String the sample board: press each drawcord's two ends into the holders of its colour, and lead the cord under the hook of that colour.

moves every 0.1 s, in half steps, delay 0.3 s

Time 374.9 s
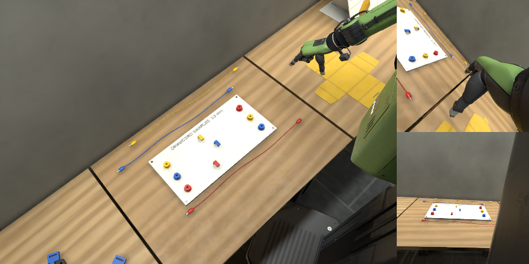C559 R582728454501600497409502542072t515488623i515606624m506543574r490540566e649624428

hold
hold
hold
hold
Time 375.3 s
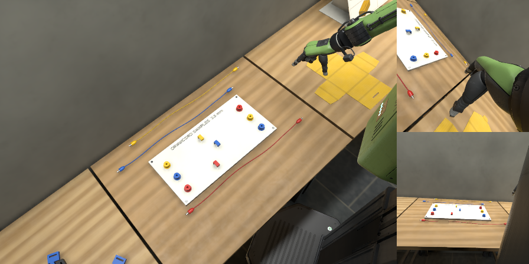C559 R584728453500600497409501542072t515488623i515606624m506543574r490540566e650624427

hold
hold
R492500509503504503500t500501500i500499500
R487500516505508503500
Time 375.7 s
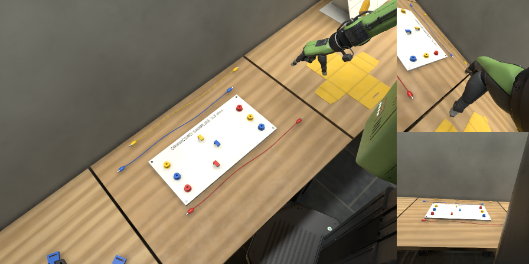C559 R584728453500600497409501542072t515488623i515606624m506543574r490540566e650624428

R487498519507510505500t500507502i500493502r500500499
R487500519508512506500t500502501i500499501r501500500
R482500520508512506500r500500501
R480500519508512506500t500499500i500501500r500500501
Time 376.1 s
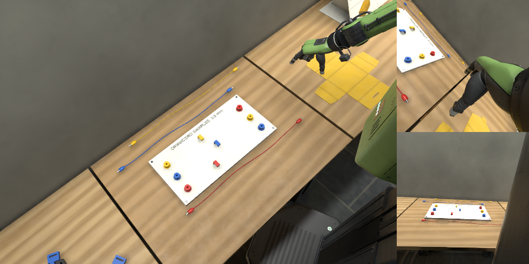C559 R582728456497600500412497546068t515490623i516603624m506543574r490540566e651627426

R477502519508514506500
R477502519506514508500t500501501i500497501
R476502518506514508500t500506502i500493502r500500499
R471504516506516508500t500504500i500497500
